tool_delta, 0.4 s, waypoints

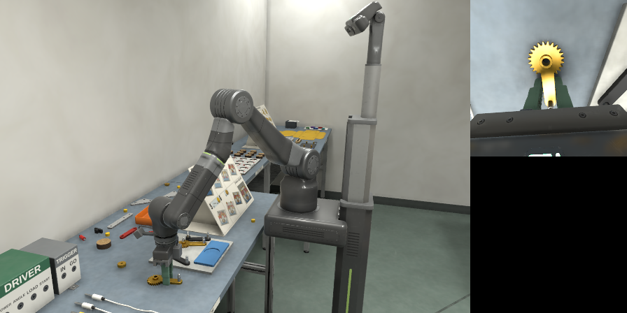R -206 631 976, 0 100 0, 12 0 99, 20. Base. Camera 644, 0 24 97, 100 0 0

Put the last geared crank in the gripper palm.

R497533427500500515481 B501500500
